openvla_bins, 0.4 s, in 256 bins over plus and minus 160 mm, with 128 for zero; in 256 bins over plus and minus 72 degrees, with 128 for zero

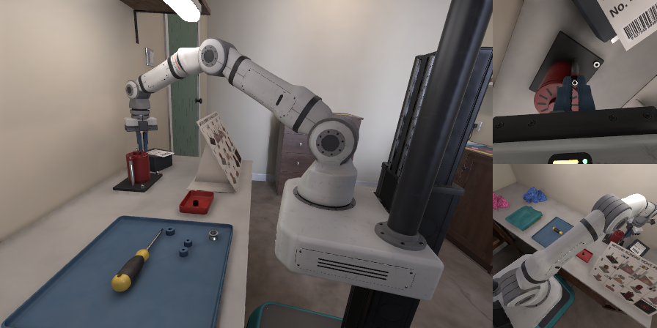R -418 -65 926, -6 95 31, 81 -14 57, 8. Base. Camera 1164, 6 -95 -31

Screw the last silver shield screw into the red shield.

128 128 128 128 130 129 53 128 128 128
